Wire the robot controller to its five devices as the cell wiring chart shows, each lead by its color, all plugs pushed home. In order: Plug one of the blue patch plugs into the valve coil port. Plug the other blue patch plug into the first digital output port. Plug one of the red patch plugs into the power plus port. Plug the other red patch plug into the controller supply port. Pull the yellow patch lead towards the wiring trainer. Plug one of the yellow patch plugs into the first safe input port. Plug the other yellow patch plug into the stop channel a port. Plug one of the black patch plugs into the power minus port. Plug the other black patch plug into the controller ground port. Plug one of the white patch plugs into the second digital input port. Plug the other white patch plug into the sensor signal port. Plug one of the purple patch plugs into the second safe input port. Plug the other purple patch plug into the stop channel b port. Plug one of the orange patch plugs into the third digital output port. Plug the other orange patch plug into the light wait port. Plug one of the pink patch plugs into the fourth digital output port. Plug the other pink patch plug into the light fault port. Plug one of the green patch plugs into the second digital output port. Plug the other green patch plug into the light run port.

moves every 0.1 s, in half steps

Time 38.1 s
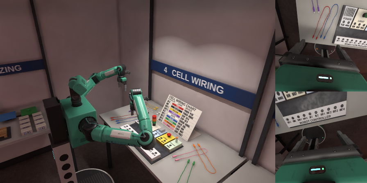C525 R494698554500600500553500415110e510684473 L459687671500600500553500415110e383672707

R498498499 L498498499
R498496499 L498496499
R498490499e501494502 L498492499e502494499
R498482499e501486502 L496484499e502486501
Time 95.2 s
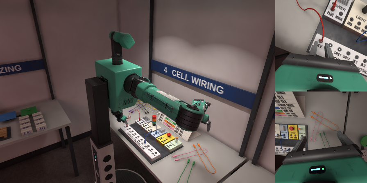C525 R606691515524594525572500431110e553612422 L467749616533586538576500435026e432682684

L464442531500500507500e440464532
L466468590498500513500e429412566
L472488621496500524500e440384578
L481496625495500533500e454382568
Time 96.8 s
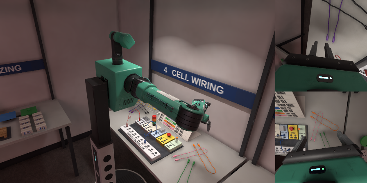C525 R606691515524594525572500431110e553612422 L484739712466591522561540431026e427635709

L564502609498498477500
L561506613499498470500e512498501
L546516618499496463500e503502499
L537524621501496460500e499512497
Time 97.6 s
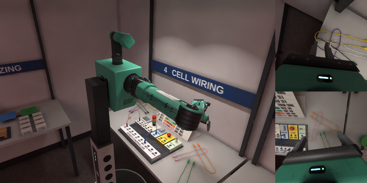C525 R606691515524594525572500431110e553612421 L500751761512597519575503434026e430642707

L494544556
L493540536502500494500
L495532518
L493524507
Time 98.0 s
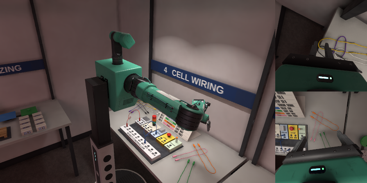C525 R606691515524594525572500431110e553612422 L499759768517597519575499434026e436651704

L494512501
hold
hold
hold
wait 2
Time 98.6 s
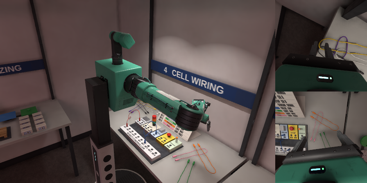C525 R606691515524594525572500431110e553612422 L499760769517597519575500434026e437653703

L499496497
L501496498
hold
L499498497
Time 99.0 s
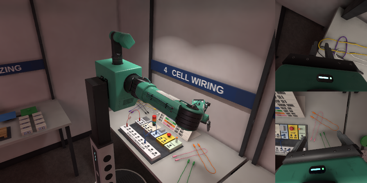C525 R606691515524594525572500431110e553612422 L499760768517597519575500434026e437653703

hold
hold
L497510501500506500494
L497524501502512501492
L498534499502514501500
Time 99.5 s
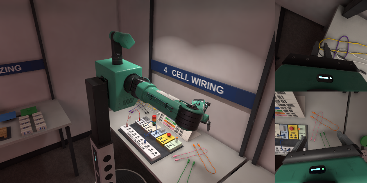C525 R606691515524594525572500431110e553612422 L499763769518597519572500431018e439655702

L498536499501512498500
L497530501501508498500
L496522499
L499512497
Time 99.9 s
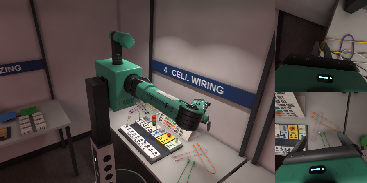C525 R606691515524594525572500431110e553612422 L499770769519596518568500427018e444662698

L499506497
L499502497
hold
hold
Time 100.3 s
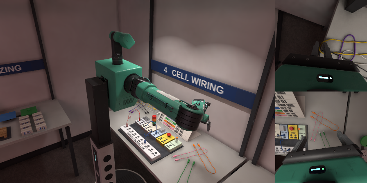C525 R606691515524594525572500431110e553612422 L499771769519596518568500427018e445663697

L497498498500500500482
hold
L498496499
hold
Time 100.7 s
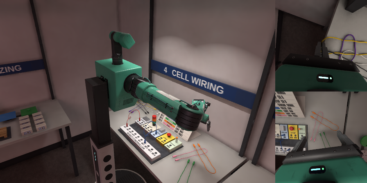C525 R606691515524594525572500431110e553612422 L499771769519596518568500427003e445663697

hold
hold
L498492496
L498486496497498501500
L499472494
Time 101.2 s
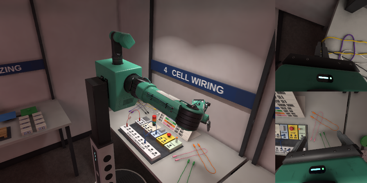C525 R606691515524594525572500431110e553612422 L499770769519597517568500427003e444662698

L502458489498500499500e469460525
L504440483499500497500e454444532
L506424477496500495500e445438531
L508410470493502493500
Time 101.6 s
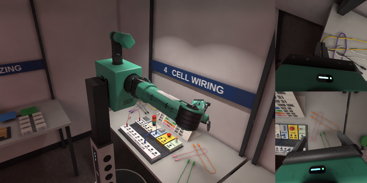C525 R606691515524594525572500431110e553612421 L500758766520596517569498427003e434650704

L513404463490502491500
L517404461487502487500
L520406460486502486500
L519404457485502483500
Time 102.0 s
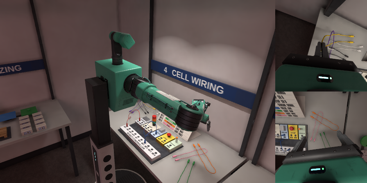C525 R606691515524594525572500431110e553612421 L503740759528596510567488427003e421639708

L516404455485502483500e453458502
L513404456483502482500e457462500
L515402457483502479500e456468497
L512402457483504479500e457472495
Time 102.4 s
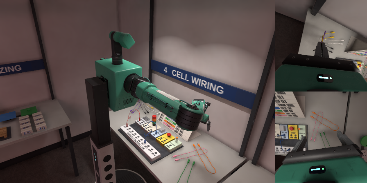C525 R606691515524594525572500431110e553612422 L507717748542591497563469429003e409630707

L510400461485504480500e457470493
L506400463485504480500
L501400462485504480500
L497400464485502480500
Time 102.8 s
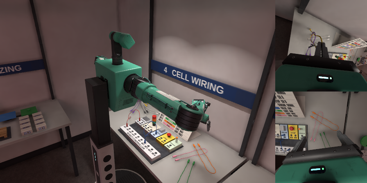C525 R606691515524594525572500431110e553612422 L508696740554583486556453432003e399624705

L498402467486502481500
L498398470488504482500
L499398473490504486500
L501400477491502489500
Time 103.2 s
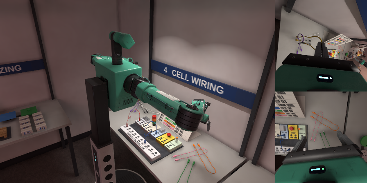C525 R606691515524594525572500431110e553612422 L508677734562575479549441436003e391619703

L501408481494502491500
L500418486496502492500
L501430488
L499452490498500499500
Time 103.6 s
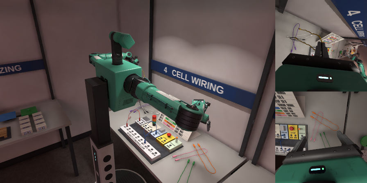C525 R606691515524594525572500431110e553612422 L508658731566570475545436438003e388616702

L498466496
L498482499
hold
hold
